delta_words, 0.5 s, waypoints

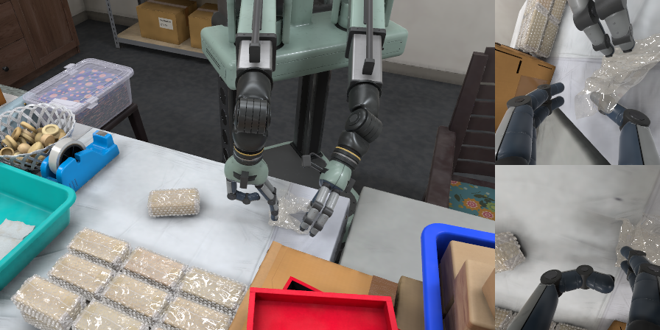R -15 662 630, -9 100 0, 99 9 -12, 29, tips 0 26 100, 12 71 146, -12 74 145. L 124 657 573, -50 61 -61, -2 70 72, 38, tips 0 28 145, 12 -27 147, -12 -28 147. Camera 692, 0 65 76, 100 1 0

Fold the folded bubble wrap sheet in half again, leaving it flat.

R left 15 down 3 away 11 tipaway 1 cw 4 tipleft 1 close 3t500501501i500498501m500496502 L down 5 tipaway 0 open 16t500515503i500500500m500499500
